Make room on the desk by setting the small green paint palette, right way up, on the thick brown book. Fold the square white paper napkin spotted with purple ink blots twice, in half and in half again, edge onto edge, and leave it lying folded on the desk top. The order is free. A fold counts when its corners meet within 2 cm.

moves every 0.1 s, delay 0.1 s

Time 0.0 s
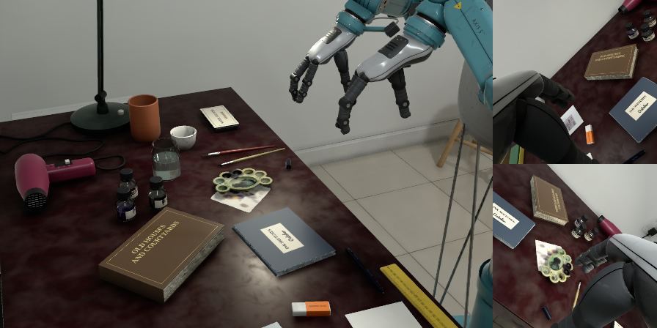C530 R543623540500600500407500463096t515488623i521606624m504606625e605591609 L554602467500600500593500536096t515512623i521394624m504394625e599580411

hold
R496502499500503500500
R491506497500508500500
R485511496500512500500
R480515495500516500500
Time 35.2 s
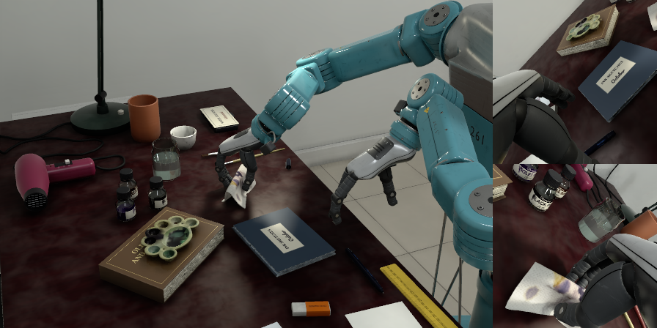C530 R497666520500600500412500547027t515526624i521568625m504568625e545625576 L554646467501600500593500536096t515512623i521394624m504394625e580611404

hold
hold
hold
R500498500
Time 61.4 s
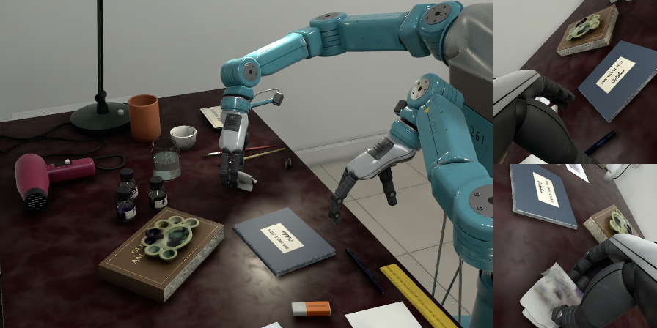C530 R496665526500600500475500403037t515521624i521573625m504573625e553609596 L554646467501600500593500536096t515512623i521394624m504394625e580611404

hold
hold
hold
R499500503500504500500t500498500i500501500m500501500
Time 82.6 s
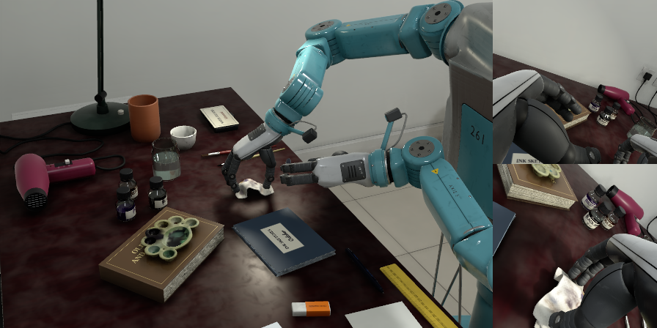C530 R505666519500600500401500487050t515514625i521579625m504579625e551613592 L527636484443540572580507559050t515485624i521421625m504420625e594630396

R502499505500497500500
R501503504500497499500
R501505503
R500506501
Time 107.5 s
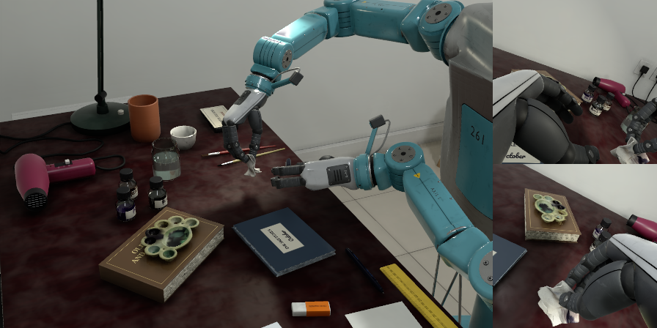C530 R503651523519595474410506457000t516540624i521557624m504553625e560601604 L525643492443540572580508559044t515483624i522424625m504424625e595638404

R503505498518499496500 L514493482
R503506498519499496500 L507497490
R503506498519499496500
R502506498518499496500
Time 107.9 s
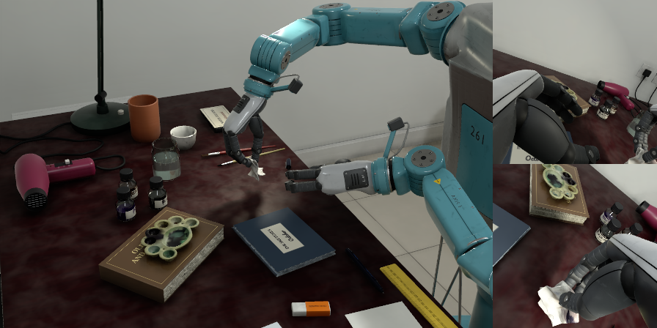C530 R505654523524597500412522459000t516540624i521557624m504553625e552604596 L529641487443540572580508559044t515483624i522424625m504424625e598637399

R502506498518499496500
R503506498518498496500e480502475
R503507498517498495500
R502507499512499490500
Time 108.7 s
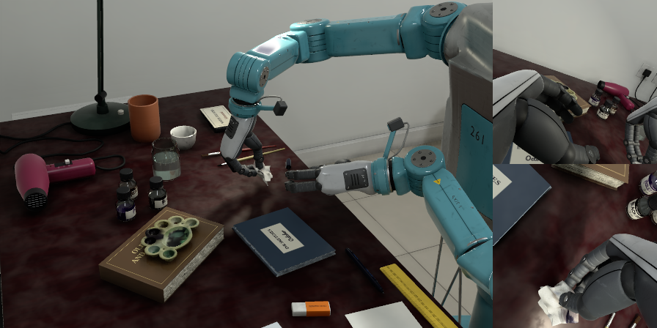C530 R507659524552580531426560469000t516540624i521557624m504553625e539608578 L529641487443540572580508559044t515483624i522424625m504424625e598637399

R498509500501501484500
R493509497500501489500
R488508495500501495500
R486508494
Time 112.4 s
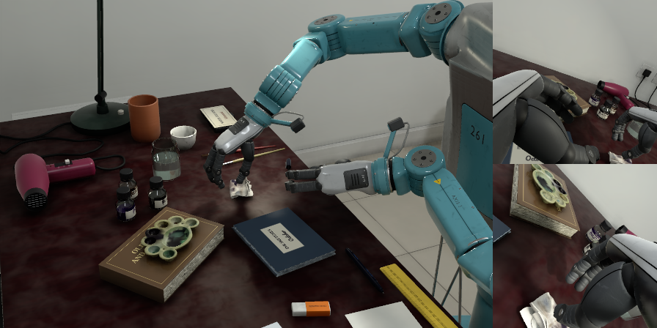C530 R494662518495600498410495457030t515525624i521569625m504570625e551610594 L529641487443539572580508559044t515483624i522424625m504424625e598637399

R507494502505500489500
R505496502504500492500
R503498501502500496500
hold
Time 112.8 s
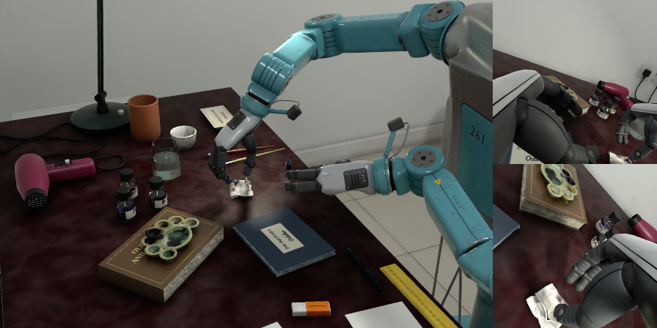C530 R497659519509600505410510457030t515525624i521569625m504570625e549609592 L529641487443539572580508559044t515483624i522424625m504424625e598637399

hold
hold
R498501500501503494500t500503500i500496500m500495500
R497501499503506489500e489498488
R497501498504508487500i500496500m500495500
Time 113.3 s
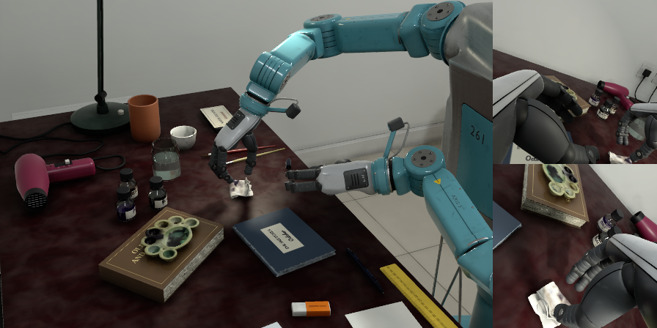C530 R497659519515599505410515460026t515526624i521567625m504567625e547608589 L529641487443539572580508559044t515483624i522424625m504424625e598637399

R497501498504509486500t500503501i500496500m500496500
R498502499504509485500
R497502499505509485500t500503500
R497503499505509485500t500505498i500496499m500498499
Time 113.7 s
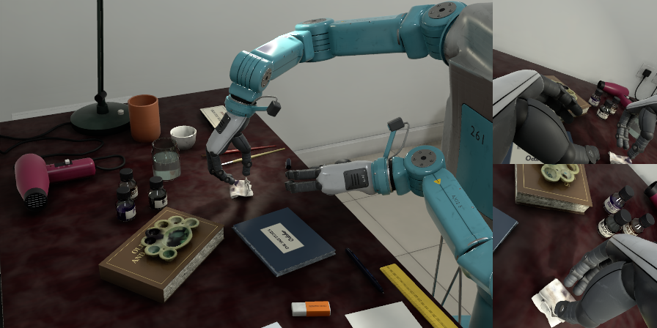C530 R497660518536593508411536473018t515529625i521563625m504563625e541609581 L529641487443540572580508559044t515483624i522424625m504424625e598637399

R497502499504509485500t500502500i500499500m501500500
R498502499504508486500t500504499i500498499m500499499
R498503499504507487500t501508498i499496499m500497499
R499506499503505491500t500499501i500502501m500501501
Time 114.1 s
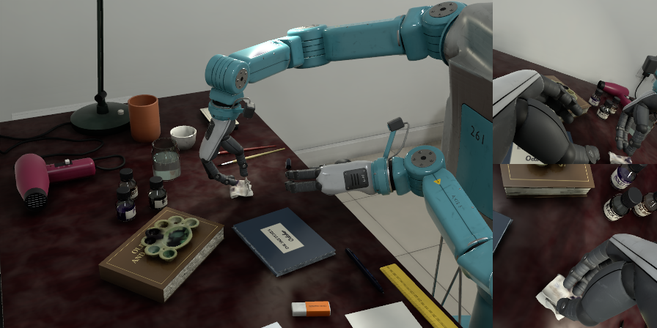C530 R497660518556583507418556487012t516534624i521560624m504561624e537609572 L529641487443540572580508559044t515483624i522424625m504424625e598637399

R500509500502503495500i500503501
R501511500m500502501
R501511500
R501510500t500499500
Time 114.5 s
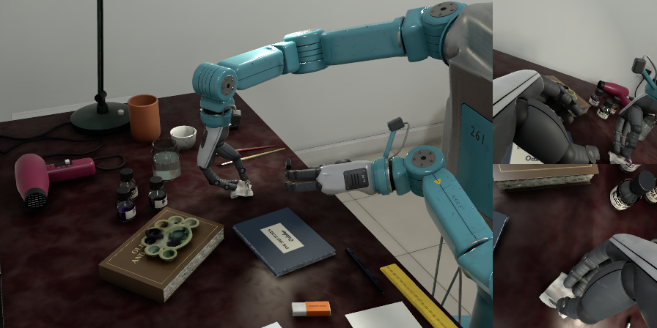C530 R497664518562578507422562491015t515532625i521562625m504562625e536611570 L529641487443539572580508559044t515483624i522424625m504424625e598637399

R501509501500501501500
R502505501499501506500
R503502501499500511500
R504502501499500513500
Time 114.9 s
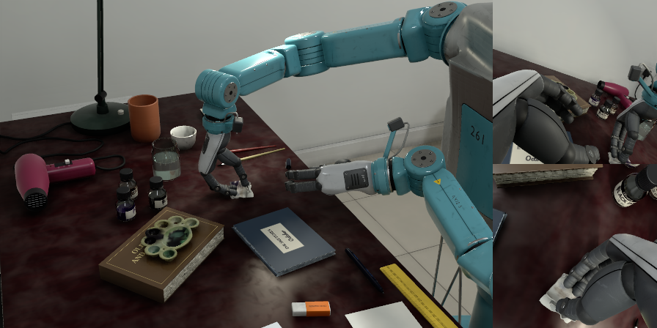C530 R497667518557582506419557491014t515531625i521561625m504561625e538612573 L529641487443539572580508559044t515483624i522424625m504424625e598637399

R504502501498500513500m500502501
R504502501498500513500i500502501
R503502501498500513500m500503501
R503502500499500513500i500503501
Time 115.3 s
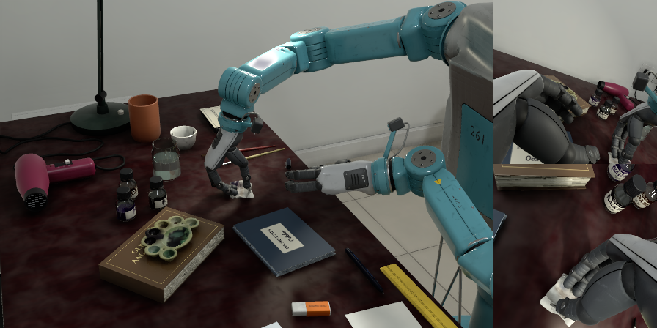C530 R498667518540591504409540490014t515531625i521561625m504561625e542612580 L529641487443539572580508559044t515483624i522424625m504424625e598637399

R503503501499500513500m499503501
R504503501499500513500m499503501
R504503501498500513500i500504501e508498513
R503504501498500514500m500503501
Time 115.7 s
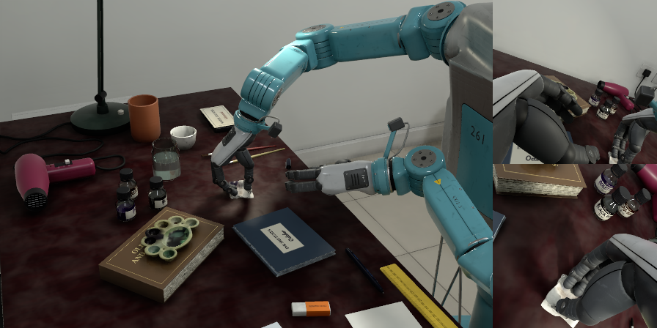C530 R499668518522598503403522490015t515531625i521561625m504562625e545612586 L529641487443539572580508559044t515483624i522424625m504424625e598637399

R503504501499500514500i501504501m500503501
R503504501499500513500i501504501
R503504501498500512500
R502505500499500508500i500504501
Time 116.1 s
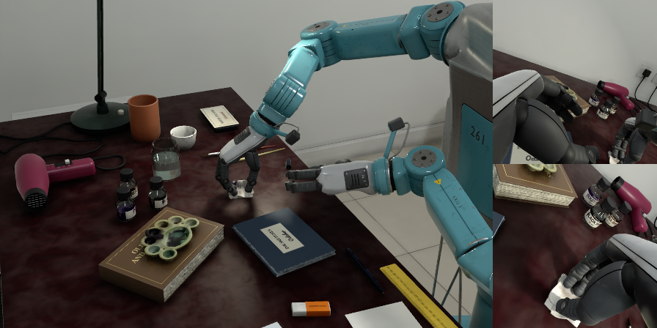C530 R499668518502600500401502489016t515531625i521562625m504562625e549613590 L529641487443539572580508559044t515483624i522424625m504424625e598637399

R502505500500500504500
R501505500500499502500
Rm501502501
Ri500501500
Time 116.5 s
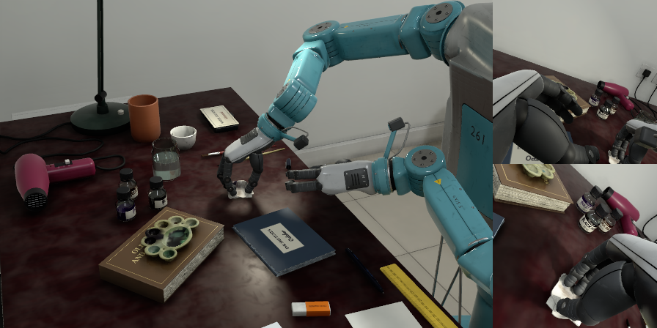C530 R499668518496600499401495489017t515532624i521564626m504563625e550613591 L529641487443539572580508559044t515483624i522424625m504424625e598637399

R500504501m501501501
R500497501t500499500i500499500
R500490500500500499500m500500501
R499485501500500497500t500499500
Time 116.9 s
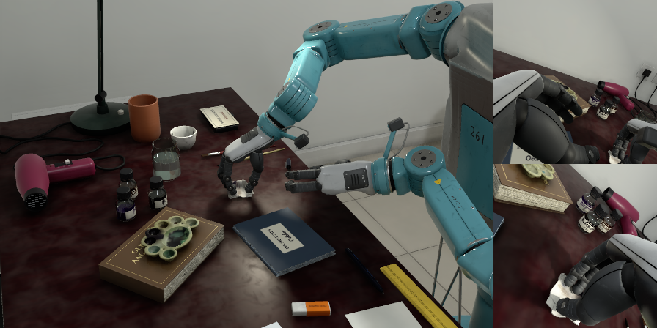C530 R499667518496600499401496489018t515531624i521564626m505564626e549613591 L529641487443540572580508559044t515483624i522424625m504424625e598637399

R498484502501500495500i500499500m499498499
R498487503501500491500
R498490504501500489500i500499499
R498492503501500491500
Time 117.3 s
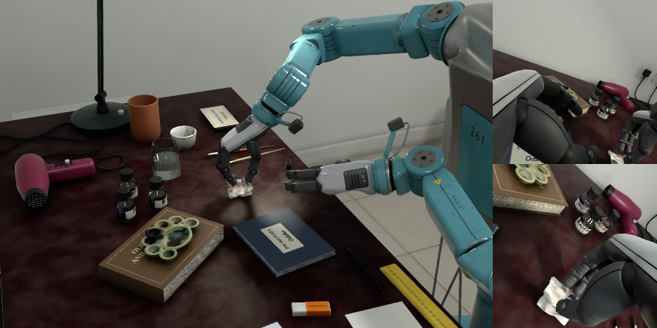C530 R499661519508600501401508489017t515531624i521563626m504563626e548610590 L529641487443539572580508559044t515483624i522424625m504424625e598637399

R498495502501500493500
R499497501
R500499501
hold
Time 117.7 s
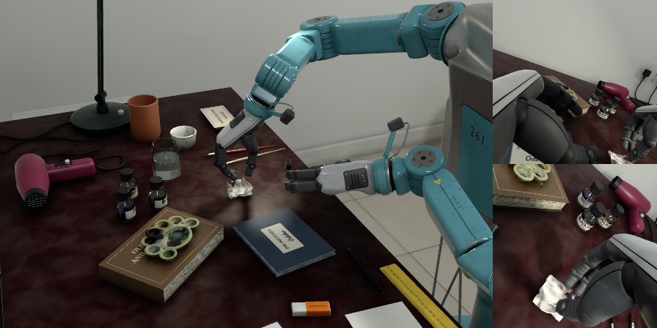C530 R499659520514599501402514489016t515531624i521562625m504563625e547609589 L529641487443539572580508559044t515483624i522424625m504424625e598637399

hold
hold
R497501498501502494500t500501500i500501501m500499500
R494502496501503487500t501506498i500498499m500497499
R492503494501503483500t500502500i500499500m500499500
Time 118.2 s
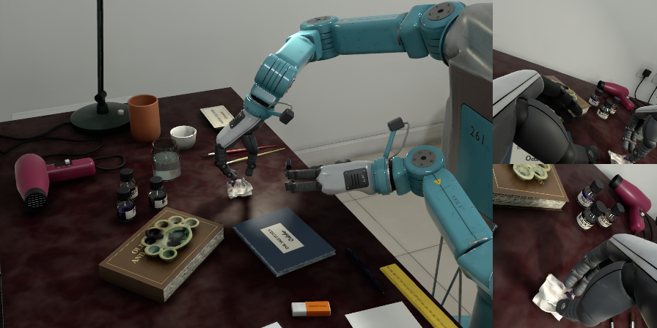C530 R498660520520598502402520491016t515532624i521563625m504562625e545609586 L529641487443539572580508559044t515483624i522424625m504424625e598637399

R491503494501503482500t500503499i500497499m500499499
R492503493501504482500t500508498i500494499m500497499
R492503493501504482500t500499501i500500501m500500501e485498472
R492503494501503483500t500500501i500501500m501500500
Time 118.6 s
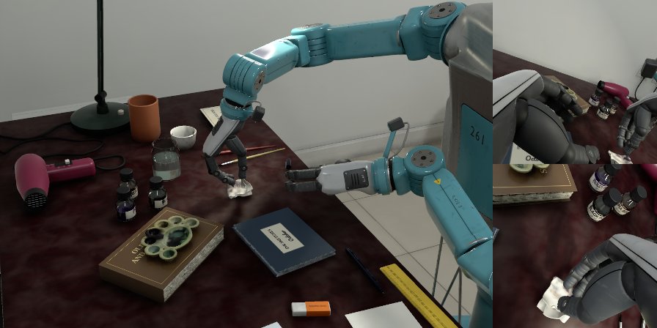C530 R496661517545589501411545496005t515538623i521558624m504559624e538610575 L529641487443540572580508559044t515483624i522424625m504424625e598637399

R493504495501503485500t500495502i500503501m500502501
R497508497501502490500m500501500
R500511499501501495500
R502511500t500499500
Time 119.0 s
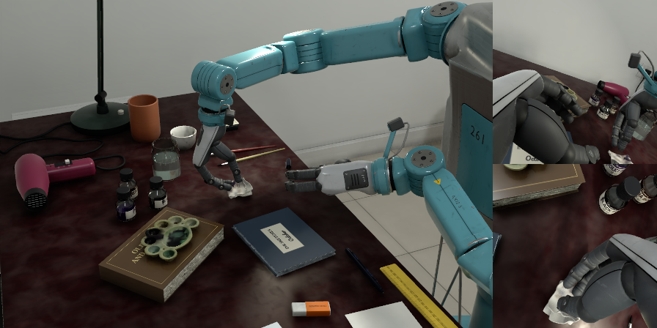C530 R494663515561579500421561499012t515534625i521561625m504561625e535611567 L529641487443540572580508559044t515483624i522424625m504424625e598637399

R503509500
R504508500
R504507500500500501500
R503504500500500506500
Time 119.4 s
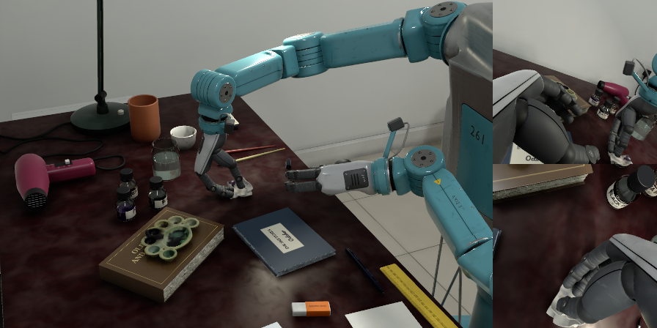C530 R496666515562579501421562500013t515533625i521561626m504561625e536612568 L529641487443539572580508559044t515483624i522424625m504424625e598637399

R504502500500500512500
R505502500500500515500
R504502500500500516500m500502501
R504502500500500516500
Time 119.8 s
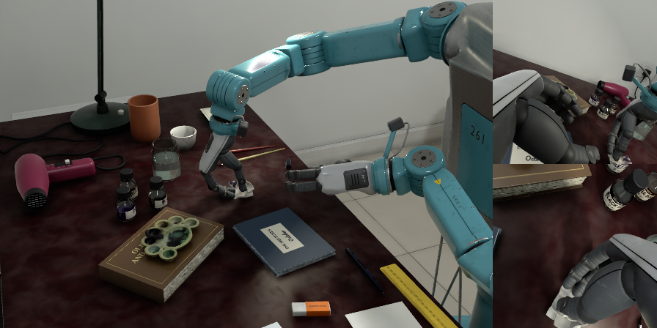C530 R497667515547588501412547500011t515533625i521560625m504559624e539612575 L529641487443539572580508559044t515483624i522424625m504424625e598637399

R504502501499500516500m500503502
R504502501499500515500
R504503500500500515500
R504503500500500515500i500502501m500504502
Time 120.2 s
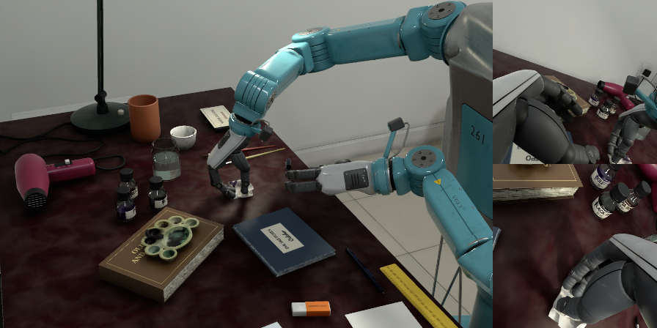C530 R497668515526597500403526500011t515533625i521560625m504559625e543613581 L529641487443539572580508559044t515483624i522424625m504424625e598637399

R504504500500500516500
R503504500500500516500i500502501e506502509
R503504500500500515500m499505501
R502505500499500511500i500503500
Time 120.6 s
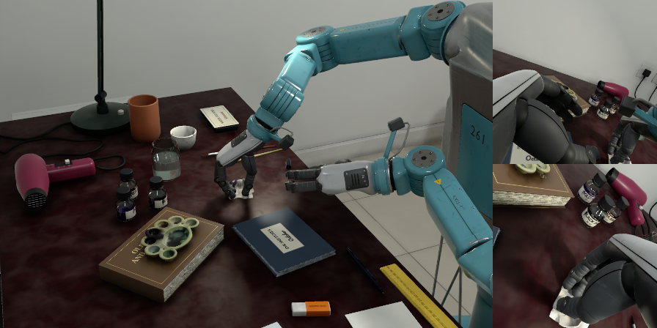C530 R498668515503600500400503500012t515533625i521560626m504559625e545614585 L529641487443539572580508559044t515483624i522424625m504424625e598637399

R502505500499500506500m500505502
R501505501500500503500i500501500
Ri500499500
Rt501499500i500498500
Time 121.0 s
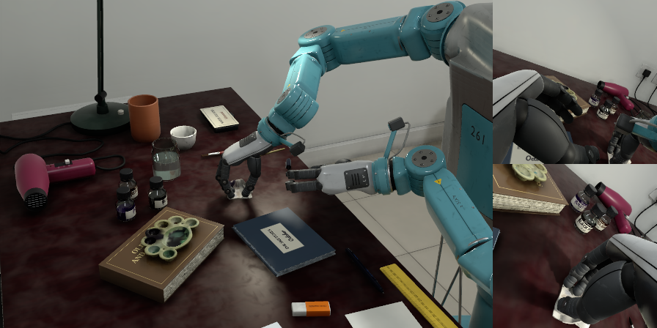C530 R498668515494600500400494500014t515534624i521563626m504562626e546615586 L529641487443539572580508559044t515483624i522424625m504424625e598637399

R500504501t501498500
R500495501m500502501
R499486501500500499500
R497482503500497496500m499500500
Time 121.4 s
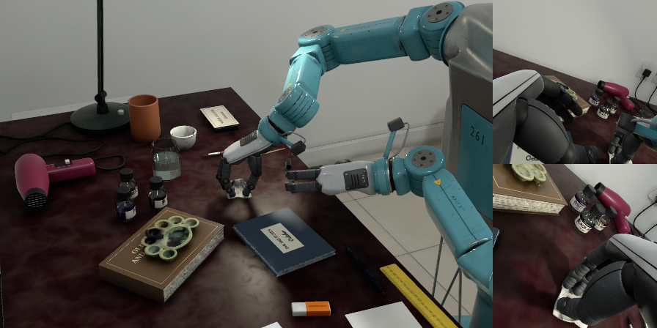C530 R498666515494600500400494500015t516532624i521561626m504564627e546614586 L529641487443540572580508559044t515483624i522424625m504424625e598637399

R497484506501495492500t499500500m500498499
R494488509501493489500m500497499
R493491510501491487500t500501500
R494493509501492488500
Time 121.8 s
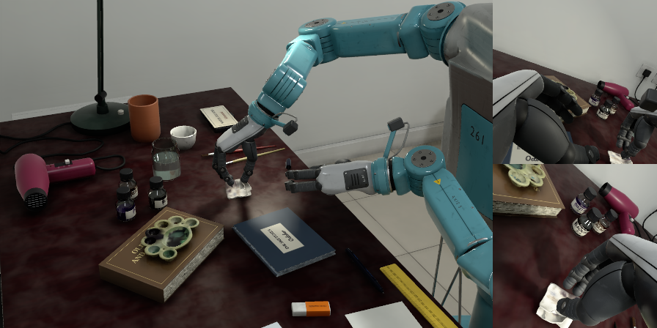C530 R497661519509600501401509490014t515532624i521561626m504561626e546609588 L529641487443539572580508559044t515483624i522424625m504424625e598637399

R496495506501494491500
hold
R499499501500499498500
R500500500
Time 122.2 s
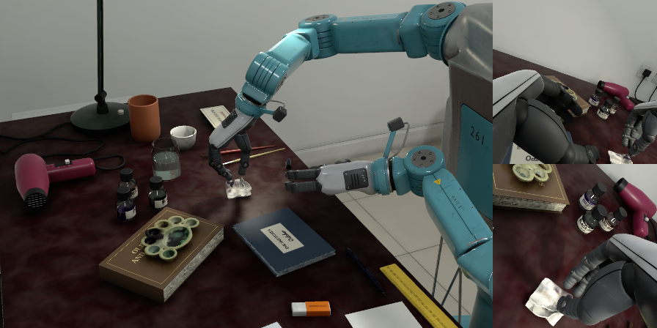C530 R496659520517598503403518484013t515533624i521561626m504561626e545608588 L529641487443539572580508559044t515483624i522424625m504424625e598637399

hold
hold
R499501499502497495500t500498500i500502500m500502500
R497501499503494490500
R495501499504493487500
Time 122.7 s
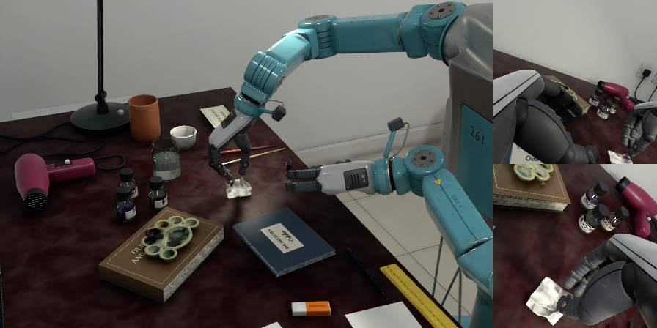C530 R496659520520598504404520483013t515533624i521561626m504561626e545608587 L529641487443539572580508559044t515483624i522424625m504424625e598637399

R495502499504492486500
R496502499505491485500
R496502499505491485500
R496502498505492485500
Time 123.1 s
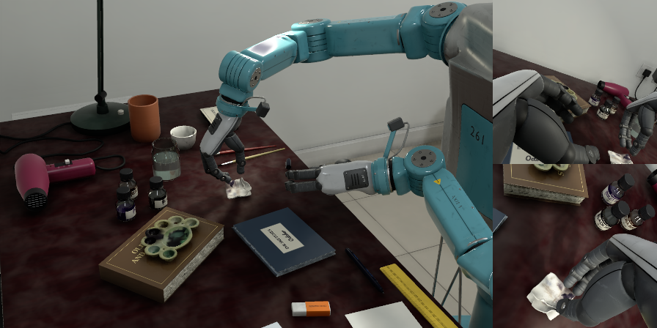C530 R495660520541590515414543473016t515531624i521563626m504563626e539608577 L529641487443540572580508559044t515483624i522424625m504424625e598637399

R496503498504492486500e488496475
R498505499503494489500
R499506500502496493500
R500509501
